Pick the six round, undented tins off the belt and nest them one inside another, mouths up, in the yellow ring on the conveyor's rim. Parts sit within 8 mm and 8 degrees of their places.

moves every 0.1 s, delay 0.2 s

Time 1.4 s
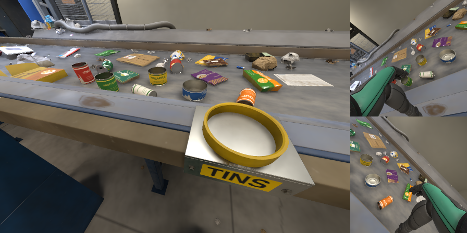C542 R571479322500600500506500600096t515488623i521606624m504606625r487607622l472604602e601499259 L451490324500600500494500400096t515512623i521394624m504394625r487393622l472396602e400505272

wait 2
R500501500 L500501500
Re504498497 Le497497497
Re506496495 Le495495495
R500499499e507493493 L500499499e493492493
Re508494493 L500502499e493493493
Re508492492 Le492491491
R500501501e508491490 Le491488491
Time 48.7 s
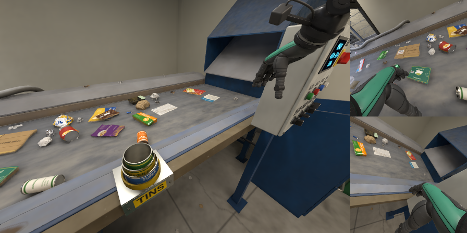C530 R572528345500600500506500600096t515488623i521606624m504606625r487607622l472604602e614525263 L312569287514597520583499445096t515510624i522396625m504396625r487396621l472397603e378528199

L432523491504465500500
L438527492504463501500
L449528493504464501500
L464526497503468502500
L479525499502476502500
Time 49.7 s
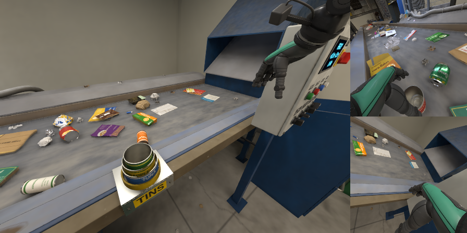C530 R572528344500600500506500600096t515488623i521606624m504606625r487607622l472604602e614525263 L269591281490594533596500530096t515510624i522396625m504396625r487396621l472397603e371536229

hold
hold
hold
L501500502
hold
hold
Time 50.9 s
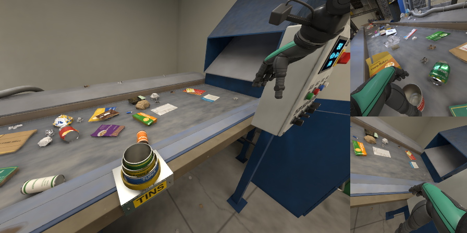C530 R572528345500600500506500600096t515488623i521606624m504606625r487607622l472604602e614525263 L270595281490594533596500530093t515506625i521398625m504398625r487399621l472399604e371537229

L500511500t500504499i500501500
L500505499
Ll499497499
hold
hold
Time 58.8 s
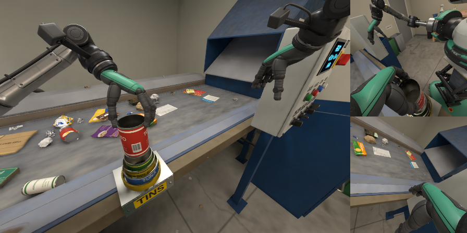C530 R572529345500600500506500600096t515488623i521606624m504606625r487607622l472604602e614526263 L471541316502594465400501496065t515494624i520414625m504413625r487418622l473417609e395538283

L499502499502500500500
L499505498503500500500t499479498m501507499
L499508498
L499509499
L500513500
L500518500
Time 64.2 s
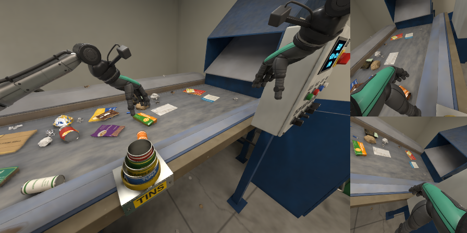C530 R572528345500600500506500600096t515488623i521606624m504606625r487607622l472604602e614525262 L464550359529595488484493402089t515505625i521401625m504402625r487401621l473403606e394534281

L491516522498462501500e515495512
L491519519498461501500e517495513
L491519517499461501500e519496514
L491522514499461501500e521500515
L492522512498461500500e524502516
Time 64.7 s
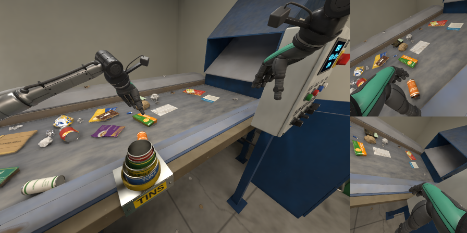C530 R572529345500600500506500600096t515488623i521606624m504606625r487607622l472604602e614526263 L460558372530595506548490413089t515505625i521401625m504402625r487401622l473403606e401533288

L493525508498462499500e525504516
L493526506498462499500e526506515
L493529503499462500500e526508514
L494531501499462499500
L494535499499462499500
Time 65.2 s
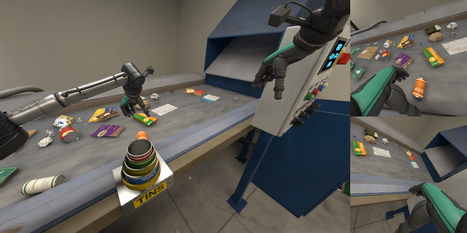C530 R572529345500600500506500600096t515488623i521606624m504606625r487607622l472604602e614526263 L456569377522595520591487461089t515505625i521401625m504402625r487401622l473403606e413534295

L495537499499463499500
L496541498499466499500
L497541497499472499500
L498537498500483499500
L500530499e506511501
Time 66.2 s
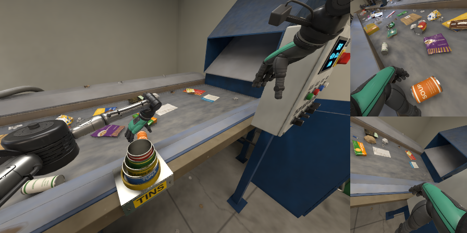C530 R572528345500600500506500600096t515488623i521606624m504606625r487607622l472604602e614525263 L453598377506595529594484531089t515505625i521401625m504402625r487401621l473403606e428546300

Lm500502500
Lt500502500i498498500m499517497r500509500l499500500
Lt500504499i496495499m500543480r501538491l502521504
Lt500506499i495494499m501547462r502555467l505550491
Lt500505499m502533459r502544451l507555463
Lr502520460l503531452
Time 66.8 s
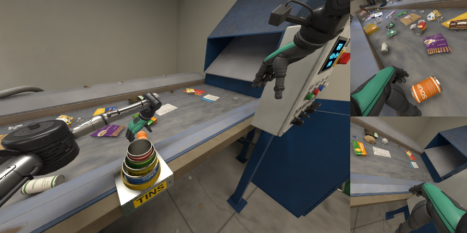C530 R572528345500600500506500600096t515488623i521606624m504606625r487607622l472604602e614525263 L453598377506595529594484531077t515508624i518397625m504435614r488428617l474417610e428546300

Lm501503490l500507465
Lm501501494
Lm500500495r500499495l501499496
Lm500500496
Lr500500498
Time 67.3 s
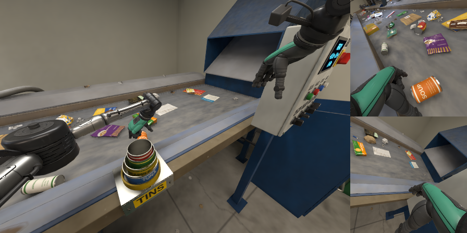C530 R572528345500600500506500600096t515488623i521606624m504606625r487607622l472604602e614525263 L453598377506595529594484531071t515512623i516396625m506457577r490461570l478462561e428546300

Lr500500499
L500505499t500491501i499505501
L500514498
L500524497t500492501i499504500
L500529497t500496500i500499499
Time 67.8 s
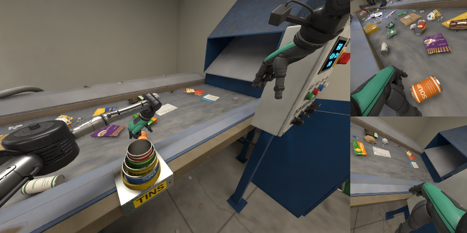C530 R572528345500600500506500600096t515488623i521606624m504606625r487607622l472604602e614525263 L453600377506595530594484531060t515505624i515403626m506456574r490460566l479461560e428547300

L500529498
L500527499
L501521500
L501515500i500496498
L500509500t500498501i500494499
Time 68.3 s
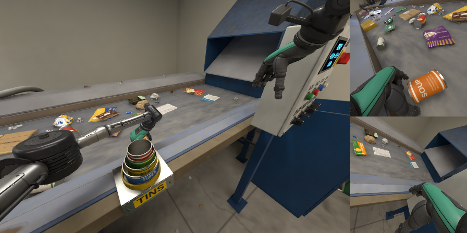C530 R572528345500600500506500600096t515488623i521606624m504606625r487607622l472604602e614525263 L453614376506595529594484531054t515501624i515407627m506456574r490460566l479461560e429554299

Lt500491501i500499500m500500498r500500498l500500499
Lt500501500i500497498m500500499r500500499l500500499
L500500499t500503500i500498499m500500501
Lt500505499m500500501r500500501l500500501
hold
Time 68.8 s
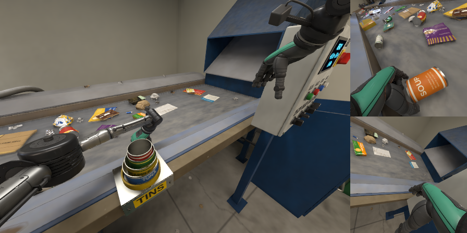C530 R572528345500600500506500600096t515488623i521606624m504606625r487607622l472604602e614525263 L453616376506595529594484531053t515499625i515406627m506456574r490460565l479461559e430555299

Li500496498
Li500496498
Lt500493501i500498500m500500499r500500499l500500499
Lt500486501i500505501m500500497r500500497l500500497
Lt501480500i501513501l501500497
Lt500506499i500492498m500500501r500500501l501500501
Li500490497
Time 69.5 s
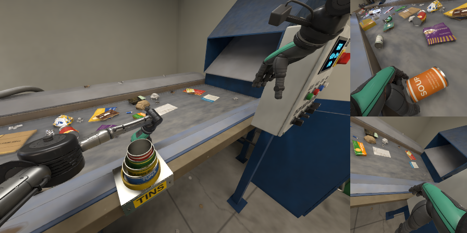C530 R572528345500600500506500600096t515488623i521606624m504606625r487607622l472604602e614525263 L453616376506595529594484531044t515491625i515409628m506456572r490460564l478461558e429555299

Lt500497500i500494499
Lt501482499i500510501m500500498r500499498l500500498
Lt500499500i500498499m500500501r500499500l500501500
Lt500506500i500499499m500500501r500500501l500500501
Lt500497500i500498500r500500501l500500501
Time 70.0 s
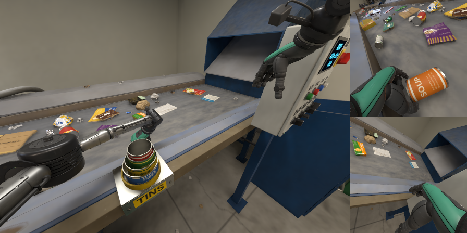C530 R572528345500600500506500600096t515488623i521606624m504606625r487607622l472604602e614525263 L453616376506595529594484531037t516485624i515409627m506456573r490459565l479461558e429555299

Lt500484498i500509501m500500498r500500498l500499498
Lt500501499i500499499m500500501r500501500l501500500
Lt500503500m500500501r500500501l500500501
Lt500495500i500502501m501500500r500500501l500500501
L500499500t500483498i500513501m500500497r500500497l500500498
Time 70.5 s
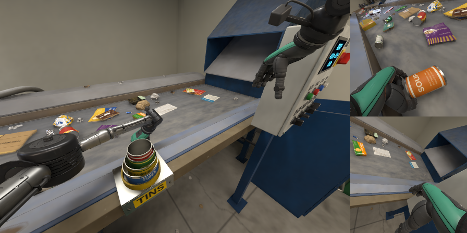C530 R572528345500600500506500600096t515488623i521606624m504606625r487607622l472604602e614525263 L453616376506595529594484531039t515485624i515407626m506456574r490460565l479461559e429555299

Lt501478496i501520501
Lm500500497r500500497l501500497
Li501518500m500500497r500500497l501499497
Lm500500497r500500497
Lm500500497r500500497l500500498
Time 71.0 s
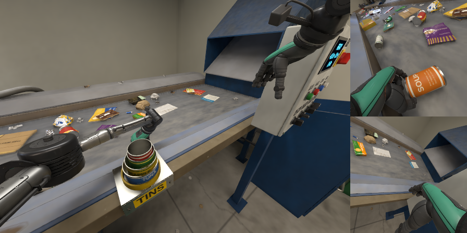C530 R572528345500600500506500600096t515488623i521606624m504606625r487607622l472604602e614525263 L453616376506595529594484531033t515480624i516409626m506456571r490460563l479461556e429555299

Lm500500497r500500497l500500498
hold
Lm500500497r500499498l500499498
L500493500
L500484501
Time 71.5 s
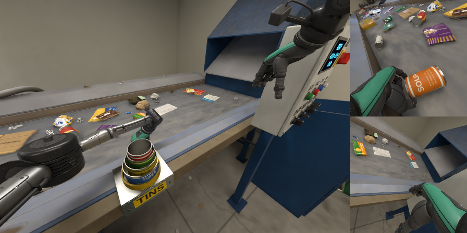C530 R572528345500600500506500600096t515488623i521606624m504606625r487607622l472604602e614525263 L453616376506595529594484531033t515480624i515409626m506456566r491460558l479460553e429555299

L500470501m500499498r499499499l500499499e496484502
L499460500e495479502
L500447498499501500500e493475502
L502439497498503499500t502483497r500499499e495473501
L503432494494509499500e495470501
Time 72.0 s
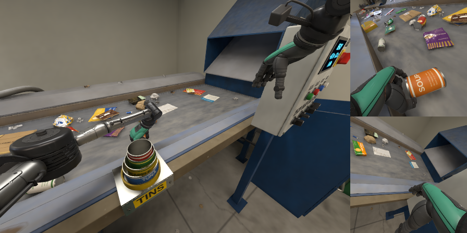C530 R572529345500600500506500600096t515488623i521606624m504606625r487607622l472604602e614526262 L453604376506595530594484531033t515480624i515409626m506455563r490459557l478458551e427548299

L503427493490515498500e497459499
L504429489485521498500e501451497
L505429487482525498500e507443494
L506435482480528500500e512446491
L507441479480529502500e516449488
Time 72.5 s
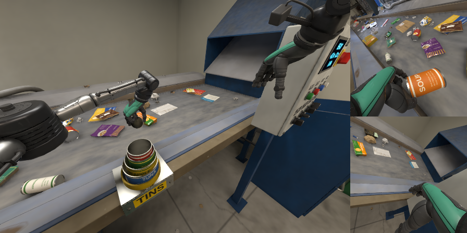C530 R572528344500600500506500600096t515488623i521606624m504606625r487607622l472604602e614525263 L455569372514598512598485511033t516480624i515409626m506455563r490458556l478458551e427526298

L510447477480529504500e521450486
L512457475480529506500e526457485
L513459475481530508500e527459483
L512466474482530510500e525467482
L513470473483530512500e520470481
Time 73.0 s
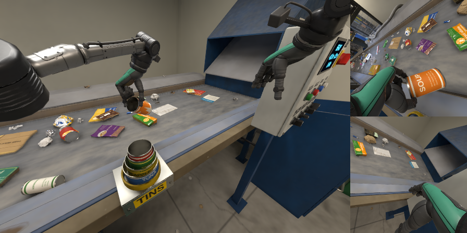C530 R572529345500600500506500600096t515488623i521606624m504606625r487607622l472604602e614526263 L459543360504596472593486467033t516480624i515409626m506455563r490458556l478458551e437503292

L514473470484530514500e515472481
L515477468485531516500e510474480
L516482466486530517500e506478480
L516485467489530518500e503479479
L515488468491530519500e500480478
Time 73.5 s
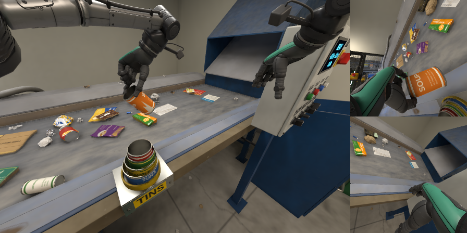C530 R572528345500600500506500600096t515488623i521606624m504606625r487607622l472604602e614526263 L464529344463581455567490427033t516480624i515409626m506455563r490458556l478458551e444489282

L514491467493530519500e497480477
L513494466494529520500e496481476
L512498466497530520500
L511502467499530521500
L510505470502529520500
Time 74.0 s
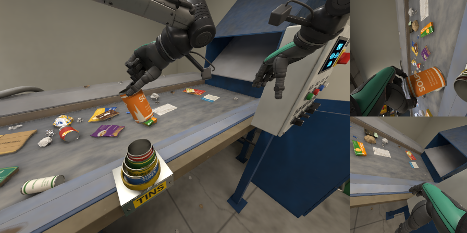C530 R572528345500600500506500600096t515488623i521606624m504606625r487607622l472604602e614525263 L469523328420556477525495403033t516480624i515409626m506455563r490458556l478458551e443480270

L508510474503526519500
L506517481503520514500e494500499
L504524487502513509500e498505508
L502526494501507504500
L501523498
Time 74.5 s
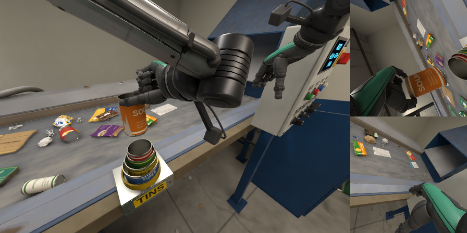C530 R572528345500600500506500600096t515488623i521606624m504606625r487607622l472604602e614526263 L473527317406528518481500402033t516480624i515409626m506455563r490458556l478458551e440477266

L500515499t500483496r500499500
hold
hold
hold
hold
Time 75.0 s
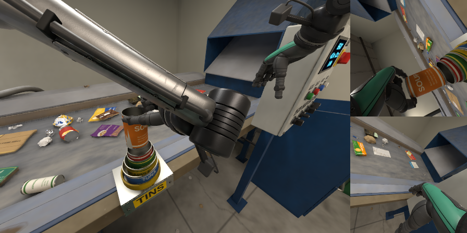C530 R572528345500600500506500600096t515488623i521606624m504606625r487607622l472604602e614525263 L473535316406526522477500403033t515480624i515409626m506455563r490457556l478458551e442478268

L499500499501500498500
L498500497502500496500
L498501496503500495500
L498502495503500495500
L498504497
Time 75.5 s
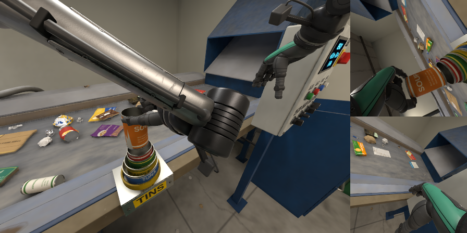C530 R572528345500600500506500600096t515488623i521606624m504606625r487607622l472604602e614525263 L473535316407529522477502403033t515480624i515409626m506455563r490457556l478458551e440478268

L498506499
L499509500
L500511500
L500514500
L500517500
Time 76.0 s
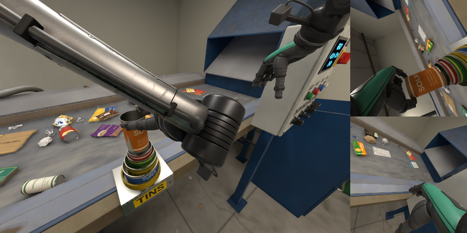C530 R572528345500600500506500600096t515488623i521606624m504606625r487607622l472604602e614525263 L472539315408531523478505403033t515480624i515409626m506455563r490457556l478458551e441479269

L499522500
L499526500e513506510
L499528500e514508510
L501528500501500499500e515509511
L501528500
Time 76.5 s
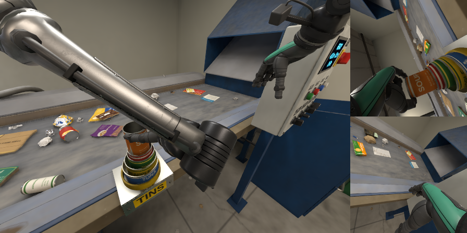C530 R572528345500600500506500600096t515488623i521606624m504606625r487607622l472604602e614525263 L472549315408531523478505403033t515480624i515409626m506455563r490457556l478458551e446482274

L500526500
L500519499
L500510499
L500503500
hold
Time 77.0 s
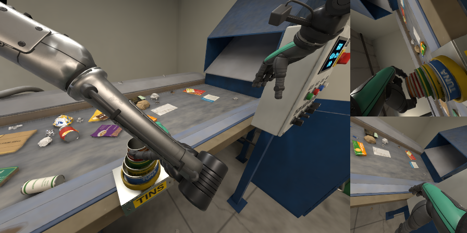C530 R572528345500600500506500600096t515488623i521606624m504606625r487607622l472604602e614525262 L472561315408532523478506403033t515480624i515409626m506455563r490457556l478458551e451487279

hold
hold
L499500499
L499500498
L498499497
L497499496
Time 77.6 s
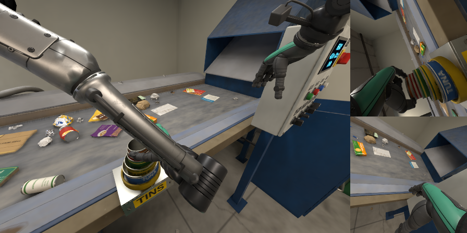C530 R572528345500600500506500600096t515488623i521606624m504606625r487607622l472604602e614525263 L472562315408532523478506403033t514480624i515409626m506455563r490457556l478458551e451487279

L495500496t503483497
L495500496
L496500497
L498499498
L500500500
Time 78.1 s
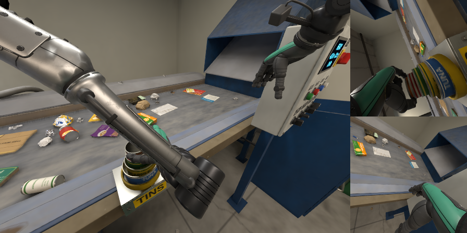C530 R572528345500600500506500600096t515488623i521606624m504606625r487607622l472604602e614525263 L470562313408532523478506403033t516480624i515409626m506455563r490457556l478458551e450486278

L501501501
hold
hold
hold
Lt501491499i500509501
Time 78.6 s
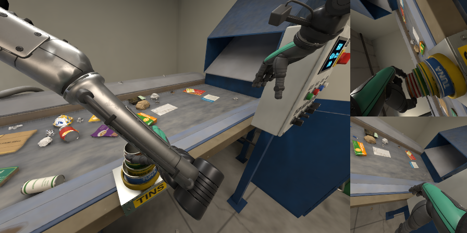C530 R572528345500600500506500600096t515488623i521606624m504606625r487607622l472604602e614525263 L470562313408532523478506403033t515480624i515409626m506455563r490457556l478458551e450487279

Lt501500500i500500501
Lt500501500i500499500
Lt500502500i500499500
Lt500502500i500498500
Lt500502500i500497500
Lt500511500i500494499m500501504r500501502l500501501
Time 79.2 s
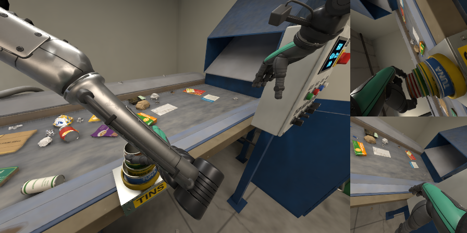C530 R572528345500600500506500600096t515488623i521606624m504606625r487607622l472604602e614525263 L470562313408532523478506403037t515483624i515407626m506455563r490457556l478458551e450487279

Lt500516500m500502507r500502506l500502505
Li500497499m500502507r500501505l500501504
Li500501500m500500506r500501503
L500495500i500502500m500499504r500500502l500500502
L500486500i500503500m500499503r500500502
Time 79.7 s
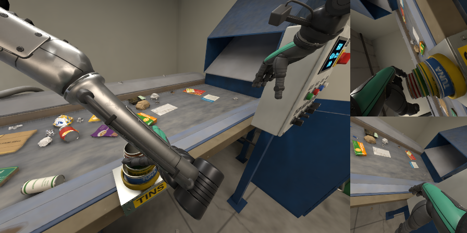C530 R572528345500600500506500600096t515488623i521606624m504606625r487607622l472604602e614525263 L470562313408532523478506403054t515498624i515401626m506458570r490459561l478460555e450487279

L499474501i500504500r500500502
L496464504r500500502l501500502e480484482
L488458512498498496500r500501503l501501503
L476455524494495489500r500500502l500500501
L462462533491492480500r500501501l500501501
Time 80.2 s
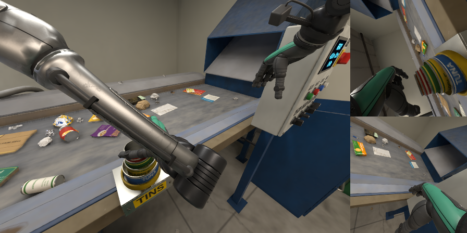C530 R572528345500600500506500600096t515488623i521606624m504606625r487607622l472604602e614525263 L470551314408532523478506403053t515499624i515406626m506456574r490459564l478460558e441481272

L450475537489490473500
L440489536489488469500e418536492
L434498532490488468500e420552494
L430506527492488468500e428557487
L428512522494488468500e439557480
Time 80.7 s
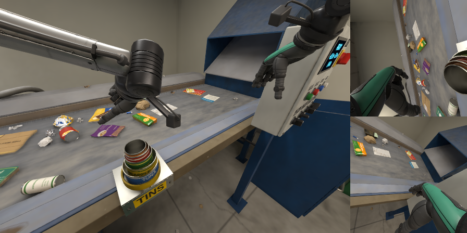C530 R572528345500600500506500600096t515488623i521606624m504606625r487607622l472604602e614526263 L448539330427569501494495400053t515499624i515406626m506456574r490460566l479461560e403493267

L428516515495488469500e449557475
L428519509496488470500e458554470
L429523503497489471500e467550466
L430525500499489471500e474546465
L430528496500490472500
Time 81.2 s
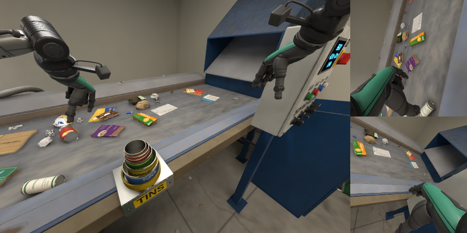C530 R572528345500600500506500600096t515488623i521606624m504606625r487607622l472604602e614526263 L415548338475595482509483402053t515499624i515406626m506456574r490460566l479461560e378520254

L431531490500490473500
L432534484501490475500
L435533480502490476500
L438535478503491477500
L441539476503492478500e500527477
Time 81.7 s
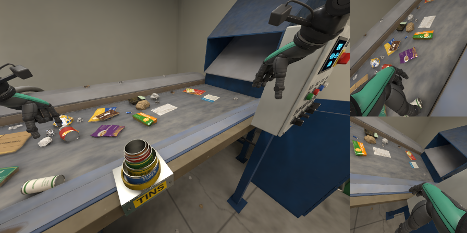C530 R572528345500600500506500600096t515488623i521606624m504606625r487607622l472604602e614525263 L382563333525595482516477404053t515499624i515406626m506456574r490460566l479461560e372540237

L447545475503494483500e501524482
L456549475502496489500e502520485
L467551478501498495500e502514488
L478551484
L488544492
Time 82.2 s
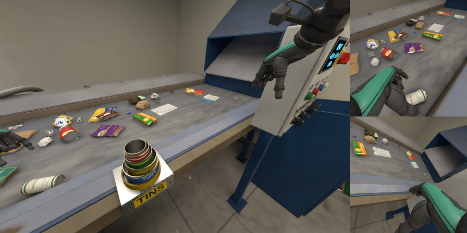C530 R572528345500600500506500600096t515488623i521606624m504606625r487607622l472604602e614525263 L357584321553584490519476405053t515499624i515406626m506456574r490460566l479461560e372551228

L494536497e499496500
L497524500e499494501
L499512500e499496501
hold
hold
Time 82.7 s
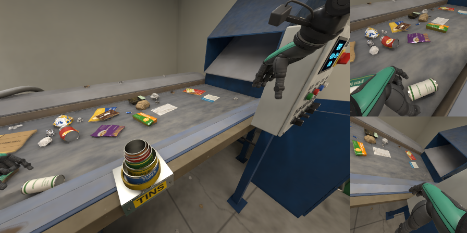C530 R572528344500600500506500600096t515488623i521606624m504606625r487607622l472604602e614525263 L352602318554584490520476405053t515499624i515406626m506456574r490460566l479461560e372550228

hold
L501508501t500497500i500502500
L502517502500499501500t500496500i500504500e499495502
L502524502e499492504
L501525501i500501500e499492506
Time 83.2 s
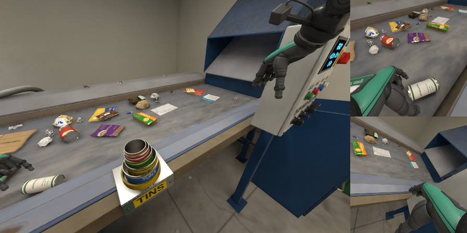C530 R572528345500600500506500600096t515488623i521606624m504606625r487607622l472604602e614525263 L352604319554584490520476405051t515498624i515407626m506456574r490460566l479461560e372549228

L500523500t500491500i500507500m500500499r500499499l500499499e499493508
L500520499t500498500i500501500m500500501r500499500l500499500e499494507
L501515500t500493500i500506500m500500499r500500499l500500499
L501511499t500504500i500498500m500500501r500500501l500500501
L500505500
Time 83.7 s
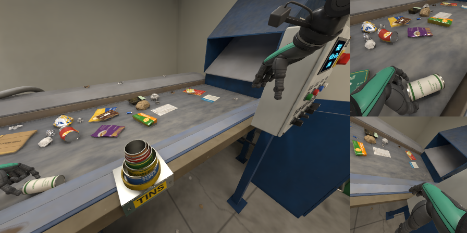C530 R572529345500600500506500600096t515488623i521606624m504606625r487607622l472604602e614526263 L353616319553584490521476405042t515491624i515413626m506456574r490459565l478461559e371546232

hold
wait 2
Lt500497500i500501500
Lt500495500i500503500
hold
Lt500496500i500503500
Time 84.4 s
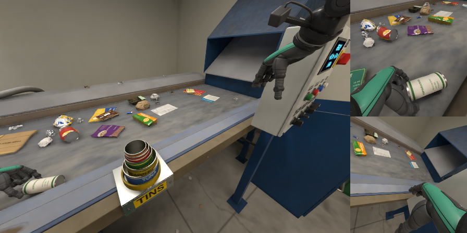C530 R572529345500600500506500600096t515488623i521606624m504606625r487607622l472604602e614526263 L353618319553584490521476405043t515492624i515413626m506456574r490459566l478461560e371546232

Lt500496500i500504500
hold
Lt500497500i500504500
Lt500497500i500504500
Lt500497500i500505500
Lt500496500i500505500
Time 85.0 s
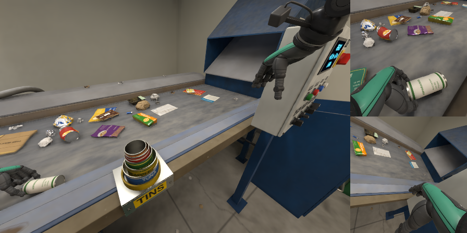C530 R572529345500600500506500600096t515488623i521606624m504606625r487607622l472604602e614526263 L353618319553584490521476405034t515486624i515419626m506456574r490459566l478461560e371546232

Lt500499500i500501500
Lt500492499i500508499m500500499r500500499l501500499
Lt501484497i501515497m500500497r500500497l501500497
Lt501480496i502520496
Lm500500497r500500497l501500497
Lt501479496i502521496m500500497r500500497l500500498
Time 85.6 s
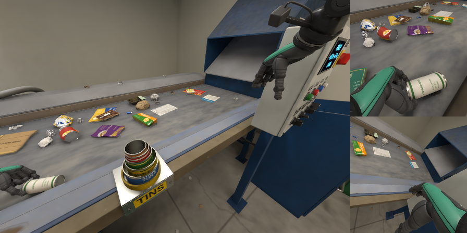C530 R572529345500600500506500600096t515488623i521606624m504606625r487607622l472604602e614526263 L353618319553584490521476405029t515484624i515423625m506456572r490460564l479461557e371546232

L500495500m500500497r500500497l500500498
L499488499m500500497r500500497l500500498
L500476499500501499500
L502465499t502479496m500500497r500499497l500499498
L506453501500504502500
